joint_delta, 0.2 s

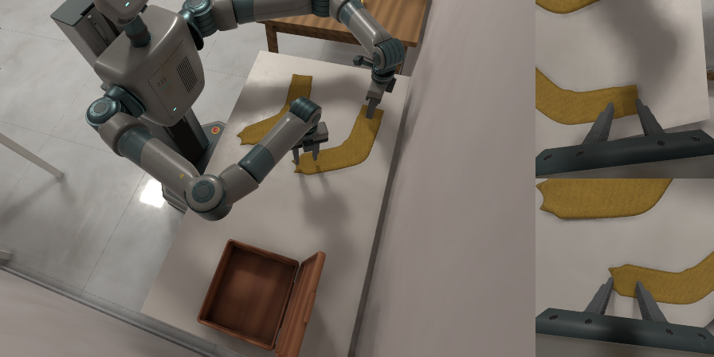R joints 92 13 -86 91 -89 94 -55, 602 16 43, 0 0 -100, 74 67 0, 50. L joints 91 38 -86 76 90 -95 44, 717 298 44, -1 0 -100, -10 99 0, 50. Torso joints 531. Base. Camera 858 -447 1042, -30 31 -90, 85 51 -11

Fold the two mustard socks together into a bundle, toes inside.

R500498499500498499506500 L498500500501498503502500 B500500500
